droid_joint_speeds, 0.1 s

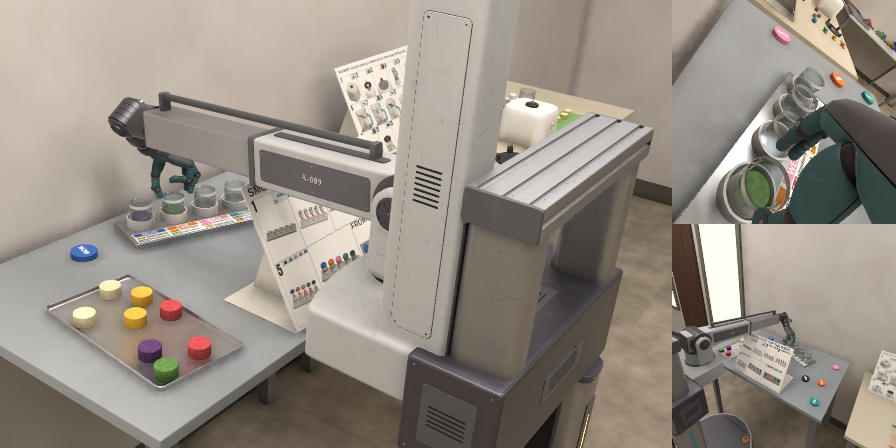R joints 4 85 300 -36 -94 104, 804 -170 89, 0 0 -100, -31 -95 0, 58, tips 15 11 122, 24 84 123, 6 84 122, -8 31 78, -18 32 70. Torso joints 711. Base. Camera -549 1120 914, 51 -74 -44, -80 -59 6

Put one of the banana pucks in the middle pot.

[0.00, 0.07, -0.012, 0.00, -0.06, -0.04, 0.37, 0.000, 0.000, 0.000, 0.000, 0.000, 0.000, 0.000, 0.000, 0.000, 0.000, 0.000, 0.000, 0.000, 0.000, 0.000, 0.001, 0.000, 0.000, 0.00]
